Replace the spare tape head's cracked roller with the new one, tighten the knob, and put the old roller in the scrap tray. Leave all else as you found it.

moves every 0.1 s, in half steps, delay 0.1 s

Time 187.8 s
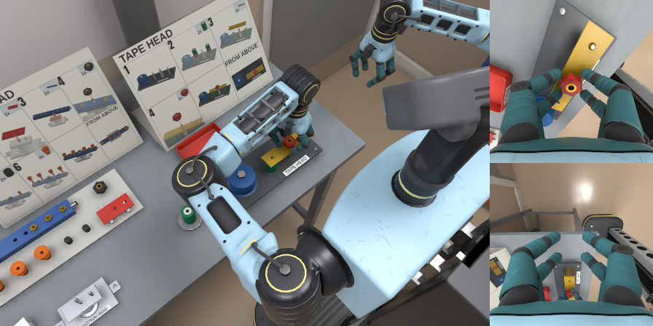C560 R582694430500600500563500423030t519477631i519523631m481523631r481477631e653649405 L528713389500600499583500444027t519521631i519479631m481478631r481522631e477668334

L499500498500652498500
L499500496500652500500
L499498496500652500500
L500498498500652500500
L500498498500652498500
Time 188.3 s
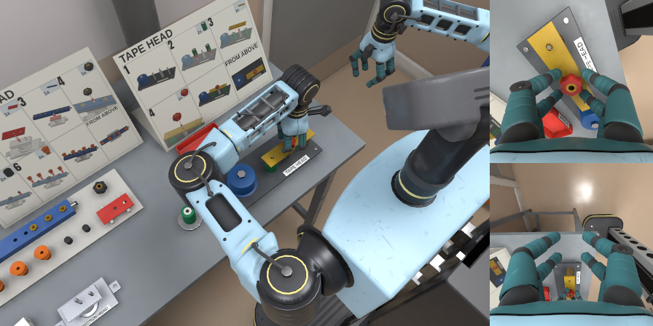C560 R582694430500600500563500423030t519477631i519523631m481523631r481477631e653649405 L528713389499600500496500400026t519521631i519479631m481479631r481521631e476664334

L500500498500652498500e496480501
L499500498500652500500
L499498496500652500500
L499498496500652500500
L500498498500652500500
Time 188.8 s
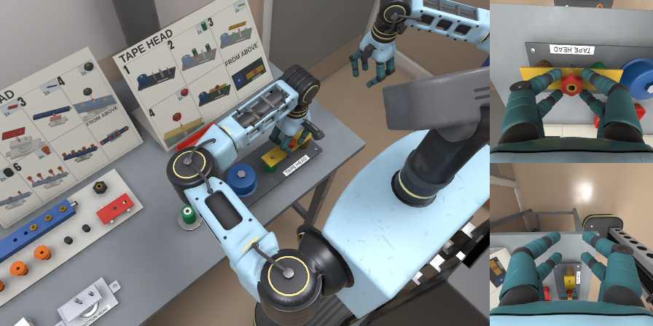C560 R582694430500600500563500423030t519477631i519523631m481523631r481477631e653649405 L528713389500600500413500451026t519521631i519479631m481479631r481521631e475661334

L500500498500652500500
L500500498500652500500
L499500496500652498500e496486499
L499498496500652498500
L499498496502652499500
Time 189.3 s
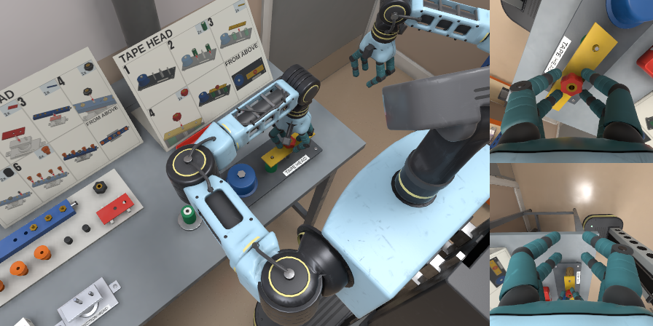C560 R582694430500600500563500423030t519477631i519523631m481523631r481477631e653649405 L528713389500600500412500548026t519521631i519479631m481479631r481521631e475659334

L500498498502652500500
L500500498502652500500
L500500498500652500500
L500498498500646500500e501490502
L499498496500608500500
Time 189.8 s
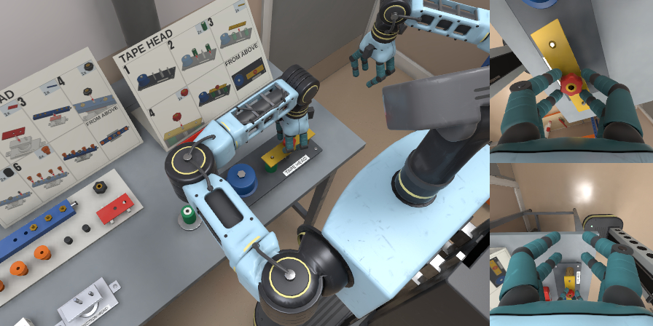C560 R582694430500600500563500423030t519477631i519523631m481523631r481477631e653649405 L528713389500600500495500600026t519521631i519479631m481479631r481521631e475658334

hold
hold
hold
L500500498
hold
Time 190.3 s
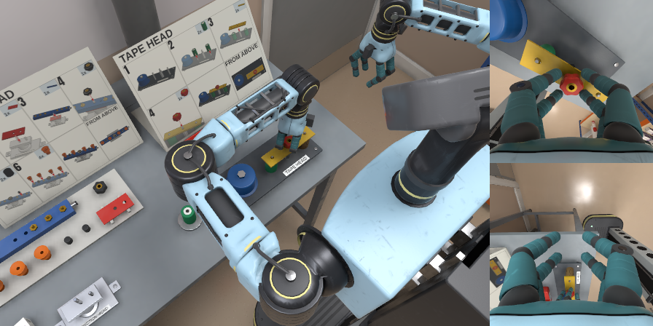C560 R582694430500600500563500423030t519477631i519523631m481523631r481477631e653649405 L528713389500600500531500595026t519521631i519479631m481479631r481521631e474657334

Lt500494500i500505501m500505501r500494500
L500498498500498500500i500509501m500509501
L499498496500494500500i500504500m500504500
L499498496500488500500t500495500i500506500m500506500r500495500
L499500496502476500500t500496498i500504498m500504498r500495498
L500500498502442500500t500493497i500511496m500511496r500489496
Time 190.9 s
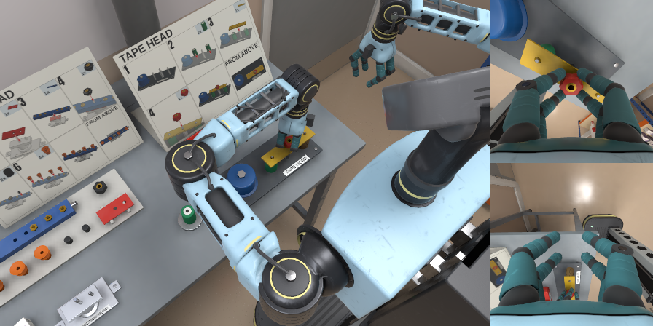C560 R582694430500600500563500423030t519477631i519523631m481523631r481477631e653649405 L528713389500600500528500596013t519514631i519485631m481485631r481514631e474657334

L500500498500404500500t500498499i500503499m500503499r500496499
L500498498500370500500t500496499i500507498m500506498r500493498e502504500
L500498498500350500500t499493498i500511496m500511496r500489496
L500498498500340500500t499490496i500515493m500515493r500485493
L500498498500336500500t500490496i500515493r500485493
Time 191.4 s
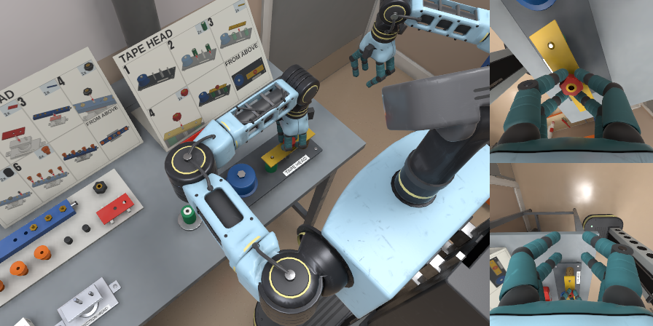C560 R582694430500600500563500423030t519477631i519523631m481523631r481477631e653649405 L528713389500600500459500591006t519511630i519489630m481489630r481510630e475658334

L500498498500334500500t500492497i500513494m500512495r500488494e502508500
L501496496500334500500t500493498i500511496m500510496r500490496
L501496496500334500500t499495498i500510496m500509496r500491496
L501496496500334500500i500509497m500507497r500493497
L501498496500334500500t499496498i500507497m500506498r500494497
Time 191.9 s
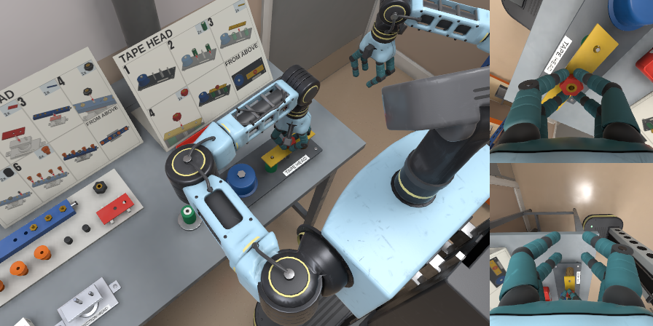C560 R582694430500600500563500423030t519477631i519523631m481523631r481477631e653649405 L528713389500600500400500504005t519510630i519489630m481490630r481510630e475660334

L501498496500334500500t500496499i500506498m500504499r500495498e504510501
L501498496500334500500t500497499i500505498r500495498
L501498496500334500500
L501498496500334500500i500504498m500504498r500496498
L501498496500334500500m500503499r500496499
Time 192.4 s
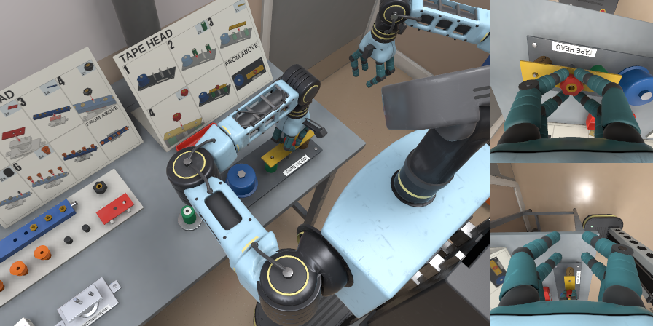C560 R582694430500600500563500423030t519477631i519523631m481523631r481477631e654649405 L528713389499600500452500413006t519511630i519489630m481489630r481510630e475663334

L501498496500334500500t499498499i500504499r500497499e502512499
L501498496500334500500
L500498498500334500500
L500498498500334500500
L500498498500334500500
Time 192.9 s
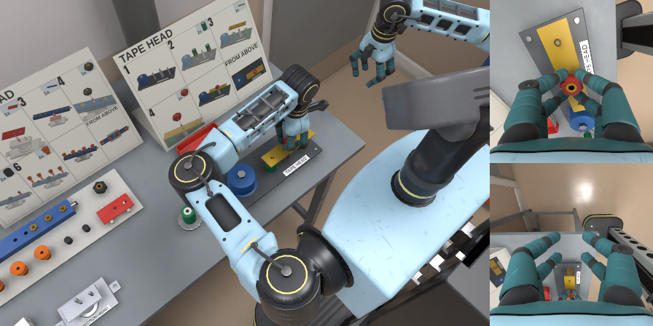C560 R582694430500600500563500423030t519477631i519523631m481523631r481477631e654649405 L528713389500600499557500418006t519511630i519489631m481489630r481511630e476666334

L501498496500334500500
L500498498500334500500e507522497
L500498498500342502500
L500498498500384502500
L500498498500430502500
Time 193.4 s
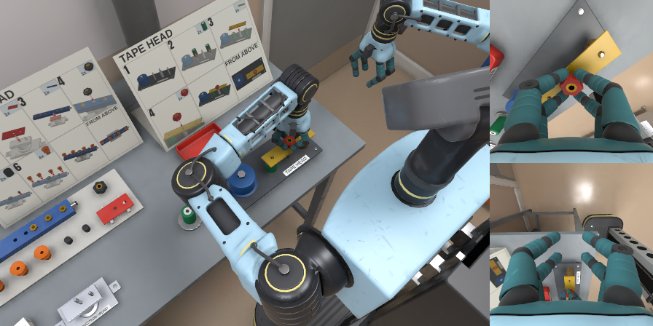C560 R582694430500600500563500423030t519477631i519523631m481523631r481477631e653649405 L528713389500600499599500512006t519511630i519489631m481489630r481511630e478671333

hold
hold
hold
hold
L500498498502504499500i500503499m500503499r500498499
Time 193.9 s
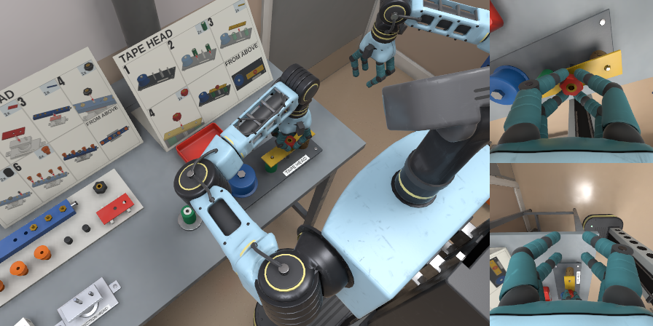C560 R582694430500600500563500423030t519477631i519523631m481523631r481477631e653649405 L528713389500600499595500532006t519511630i519489631m481489631r481511630e478671333

L500498498502508499500t500499500i500501500m500501500r500499500
L500498498500512500500t500501500i500499500m500499500r500501500
L500498498500524500500t500504500i500497500m500497500r500503500
L500498498500558500500t500506500i500495500m500494500r500505500
L500498498500596500500t500510500i500491499m500490500r500510500
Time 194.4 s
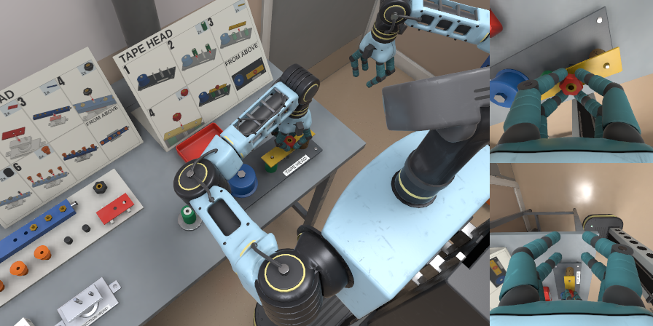C560 R582694430500600500563500423030t519477631i519523631m481523631r481477631e653649405 L528712389500600500598500520013t519514630i519485631m481487631r481513631e478671333

L499498498500628500500t500507500i500491499m500490500r500511500e493478503
L499498496500644500500t500504501i500495500m500491500r500506500
L499500496500650498500m500496500
L499500496500650498500m500500501
L499500498500652498500i500501500m500502500e495478503
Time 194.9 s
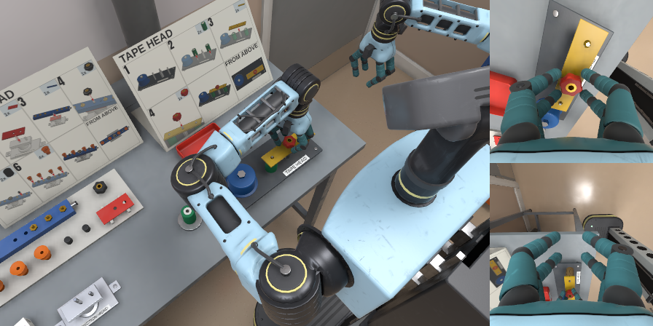C560 R582694430500600500563500423030t519477631i519523631m481523631r481477631e653649405 L528712389500600500576500435027t519521631i519478631m481477631r481522631e476667333

L500498498500652500500
L500498498500652500500
L500498498500652500500m500501500
L499500498500652498500
L499500496500652498500
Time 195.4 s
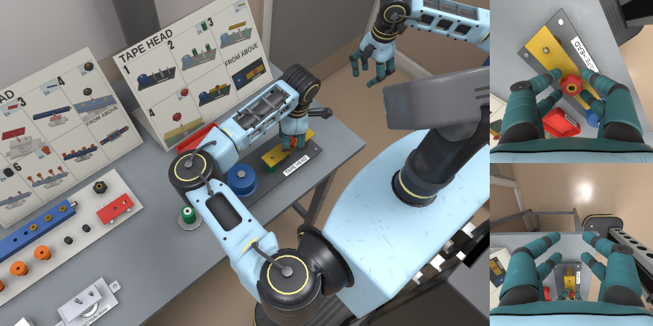C560 R582694430500600500563500423030t519477631i519523631m481523631r481477631e653649405 L528712389500600500484500401026t519521631i519479631m481479631r481521631e476663334

L499500496500652500500e496482501
L501498496500652500500
L500498498500652500500
L500498498500652500500
L499498498500652500500
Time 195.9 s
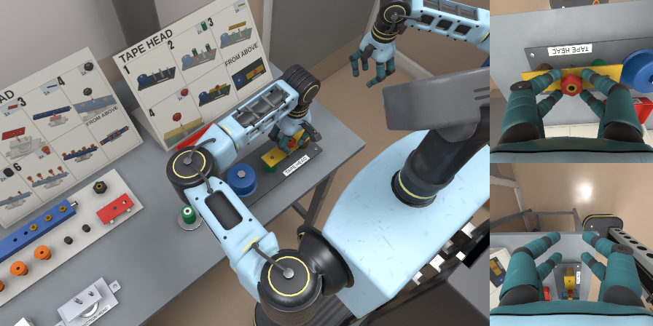C560 R582694430500600500563500423030t519477631i519523631m481523631r481477631e653649405 L528712389500600500408500461026t519521631i519479631m481479631r481521631e475661334

L499500498500652500500e500486502
L499500496500652500500
L500500498500652500500
L500498498500652498500
L500498498500652498500
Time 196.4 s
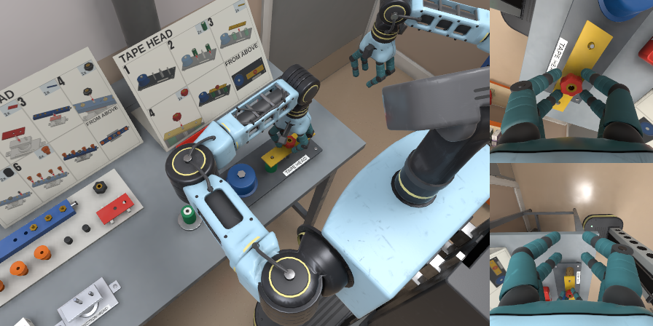C560 R582694430500600500564500423030t519477631i519523631m481523631r481477631e653649405 L528713389500600500419500558026t519521631i519479631m481479631r481521631e475659334

L499498496500652498500e498490500
L499500496502652500500
L499500496502652500500
L501500496502646500500
L500498498500608500500
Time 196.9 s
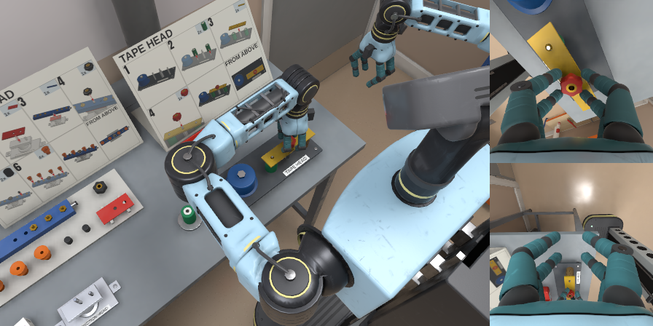C560 R582694430500600500563500423030t519477631i519523631m481523631r481477631e653649405 L528713389500600500506500600026t519521631i519479631m481479631r481521631e474657334

hold
hold
hold
hold
hold
